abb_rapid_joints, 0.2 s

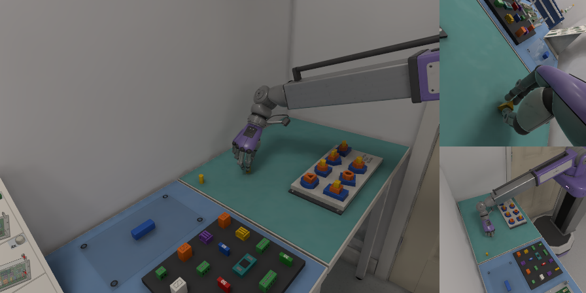R joints 2 72 295 39 -77 -116, 781 89 770, 14 3 -99, -19 98 0, 13, tips 16 34 120, 24 61 122, 6 63 122, -8 31 77, -18 32 69. Torso joints 706. Base. Camera 280 704 1272, 63 -62 -47, -72 -69 -6
MoveAbsJ [1.9,72.3,295.1,39.1,-77.5,-116.1], vmax, fine, tool0;
g_MoveTo 13.2;
Set_thumb [15.6,34.2,120.2];
Set_index [23.7,61.3,122.4];
Set_middle [6.2,63.4,122.1];
Set_ring [-8.5,31.0,76.9];
Set_little [-18.0,32.0,69.1];
Set_torso [705.7];
Set_base [0.0,0.0,0.0];

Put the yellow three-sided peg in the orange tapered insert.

g_MoveTo 18.8;
Set_thumb [15.4,30.0,121.4];
Set_index [23.5,64.3,122.7];
Set_middle [6.2,64.1,123.4];
Set_ring [-8.0,31.4,78.0];
Set_little [-18.3,32.3,71.0];
Set_base [0.0,-0.2,0.0];
